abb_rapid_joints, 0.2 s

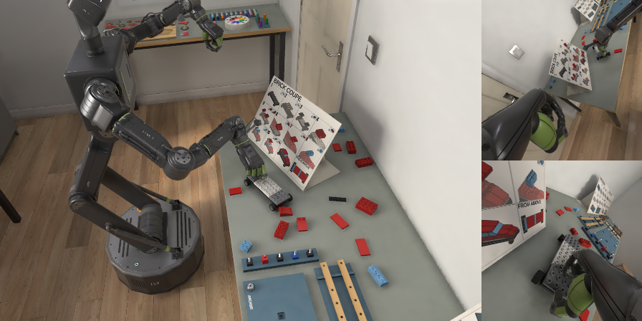R joints 53 32 -69 85 23 -99 108, 539 -253 39, 1 -3 -100, 49 -87 3, 24, tips 17 20 106, 17 73 108, 7 44 68, -10 42 61, -21 40 55. L joints 63 66 -37 114 89 -82 2, 445 269 324, 0 -1 -100, -77 64 -1, 0, tips 17 -42 106, 20 -51 108, 7 -45 64, -10 -42 57, -21 -42 52. Torso joints 467. Base. Camera 389 -1266 1061, 7 73 -68, 99 -14 -5
T_ROB_R: MoveAbsJ [52.6,32.0,-69.4,85.4,22.6,-99.5,107.5], vmax, fine, tool0;
T_ROB_R: g_MoveTo 23.5;
T_ROB_R: Set_thumb [16.8,20.1,106.4];
T_ROB_R: Set_index [16.8,73.4,107.7];
T_ROB_R: Set_middle [6.6,43.9,67.9];
T_ROB_R: Set_ring [-9.7,41.7,61.1];
T_ROB_R: Set_little [-21.5,39.9,55.0];
T_ROB_L: MoveAbsJ [62.5,66.3,-36.7,113.6,89.4,-82.3,2.1], vmax, fine, tool0;
T_ROB_L: g_MoveTo 0.0;
T_ROB_L: Set_thumb [17.3,-42.0,106.4];
T_ROB_L: Set_index [19.5,-50.9,107.6];
T_ROB_L: Set_middle [6.8,-44.6,64.2];
T_ROB_L: Set_ring [-9.7,-42.3,57.0];
T_ROB_L: Set_little [-21.5,-41.5,51.5];
Set_torso [466.6];
Set_base [0.0,0.0,0.0];

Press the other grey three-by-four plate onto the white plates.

T_ROB_R: MoveAbsJ [52.8,32.1,-69.1,85.9,22.8,-100.0,107.3], vmax, fine, tool0;
T_ROB_R: g_MoveTo 23.2;
T_ROB_R: Set_thumb [16.8,20.0,106.4];
T_ROB_R: Set_index [16.8,73.5,107.6];
T_ROB_R: Set_middle [6.6,43.9,70.9];
T_ROB_R: Set_ring [-9.7,40.7,63.1];
T_ROB_R: Set_little [-21.5,39.9,56.9];
T_ROB_L: Set_thumb [21.2,-62.0,91.4];
T_ROB_L: Set_index [23.4,-32.0,92.6];
T_ROB_L: Set_middle [6.8,-44.6,64.3];
T_ROB_L: Set_ring [-9.8,-42.3,57.0];
T_ROB_L: Set_little [-21.9,-41.5,51.9];
Set_base [-0.1,0.0,0.0];
